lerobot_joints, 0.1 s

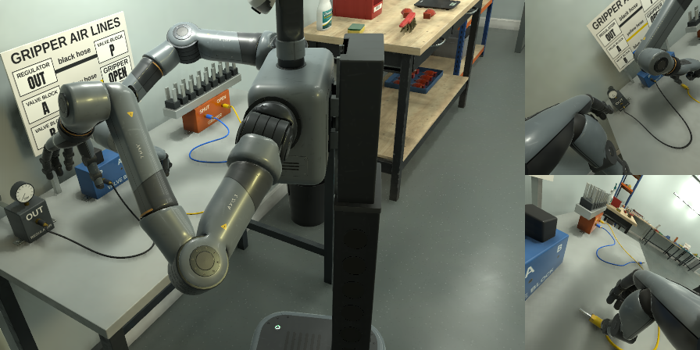R joints 98 26 -105 75 -71 101 8, 467 -41 917, 7 -6 -100, -58 -81 0, 26, tips 17 25 123, 25 68 125, 6 68 124, -13 40 66. L joints 15 62 21 136 80 -99 18, 457 299 1137, 0 0 -100, -91 42 0, 96, tips 17 13 122, 29 -106 123, 6 -107 125, -18 -107 121. Torso joints 653. Base. Camera -122 1115 1687, 19 -83 -53, -98 -19 -6
{"right_j1.pos": 97.7, "right_j2.pos": 25.8, "right_j3.pos": -105.3, "right_j4.pos": 74.5, "right_j5.pos": -70.6, "right_j6.pos": 100.9, "right_j7.pos": 8.4, "right_grip.pos": 27, "right_thumb_x.pos": 16.7, "right_thumb_y.pos": 25.5, "right_thumb_z.pos": 123.3, "right_index_x.pos": 25.4, "right_index_y.pos": 68.0, "right_index_z.pos": 124.6, "right_middle_x.pos": 5.6, "right_middle_y.pos": 68.0, "right_middle_z.pos": 124.5, "right_ring_x.pos": -13.1, "right_ring_y.pos": 40.0, "right_ring_z.pos": 66.4, "left_j1.pos": 14.5, "left_j2.pos": 62.1, "left_j3.pos": 20.8, "left_j4.pos": 135.5, "left_j5.pos": 79.9, "left_j6.pos": -99.2, "left_j7.pos": 18.2, "left_grip.pos": 100, "left_thumb_x.pos": 16.8, "left_thumb_y.pos": 12.6, "left_thumb_z.pos": 122.0, "left_index_x.pos": 29.1, "left_index_y.pos": -106.0, "left_index_z.pos": 123.5, "left_middle_x.pos": 5.6, "left_middle_y.pos": -106.9, "left_middle_z.pos": 124.6, "left_ring_x.pos": -18.0, "left_ring_y.pos": -107.0, "left_ring_z.pos": 121.0, "t1.pos": 652.9, "forward.pos": 0.0, "left.pos": 0.0, "turn_left.pos": 0.0}

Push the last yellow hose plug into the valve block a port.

{"right_j1.pos": 97.1, "right_j2.pos": 25.3, "right_j3.pos": -105.6, "right_j4.pos": 74.1, "right_j5.pos": -71.2, "right_j6.pos": 100.2, "right_j7.pos": 8.6, "right_grip.pos": 27, "right_thumb_x.pos": 16.6, "right_thumb_y.pos": 25.5, "right_thumb_z.pos": 123.3, "right_index_x.pos": 25.6, "right_index_y.pos": 68.5, "right_index_z.pos": 124.8, "right_middle_x.pos": 5.6, "right_middle_y.pos": 67.5, "right_middle_z.pos": 125.0, "right_ring_x.pos": -13.3, "right_ring_y.pos": 40.7, "right_ring_z.pos": 66.1, "left_j1.pos": 14.5, "left_j2.pos": 62.1, "left_j3.pos": 20.9, "left_j4.pos": 135.6, "left_j5.pos": 80.0, "left_j6.pos": -99.3, "left_j7.pos": 18.2, "left_grip.pos": 100, "left_thumb_x.pos": 16.8, "left_thumb_y.pos": 12.6, "left_thumb_z.pos": 122.0, "left_index_x.pos": 29.1, "left_index_y.pos": -106.0, "left_index_z.pos": 123.5, "left_middle_x.pos": 5.6, "left_middle_y.pos": -106.9, "left_middle_z.pos": 124.6, "left_ring_x.pos": -18.0, "left_ring_y.pos": -107.0, "left_ring_z.pos": 121.0, "t1.pos": 652.9, "forward.pos": 0.0, "left.pos": 0.0, "turn_left.pos": 0.0}
